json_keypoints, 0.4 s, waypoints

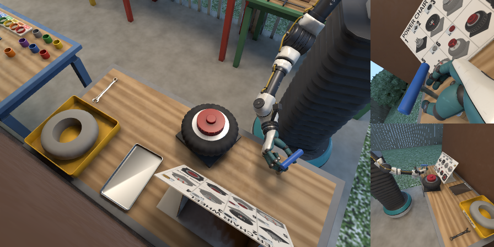R 591 -257 105, 62 79 0, 79 -62 0, 29, tips 15 25 124, 24 68 125, 6 69 125, -10 40 67, -21 39 59. Base. Camera 974 -519 887, -49 -15 -86, -28 96 -1
{"arm": {"points": [516.7, -351.0, 105.1, 571.8, -241.6, 104.8, 610.2, -271.8, 104.7], "thumb": [15.3, 24.7, 124.3], "index": [23.7, 68.4, 125.5], "middle": [5.9, 68.6, 124.9], "ring": [-9.8, 40.1, 66.6], "little": [-20.8, 39.3, 59.5]}, "base": [0.0, 0.0, 0.000]}

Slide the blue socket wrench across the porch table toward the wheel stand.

{"arm": {"points": [516.6, -351.2, 105.1, 576.6, -245.7, 104.9, 605.1, -268.1, 104.8], "thumb": [15.3, 30.4, 124.3], "index": [23.7, 60.8, 125.5], "middle": [5.8, 63.3, 124.9], "ring": [-9.9, 40.1, 66.7], "little": [-20.9, 38.6, 58.8]}, "base": [0.1, 0.2, 0.000]}
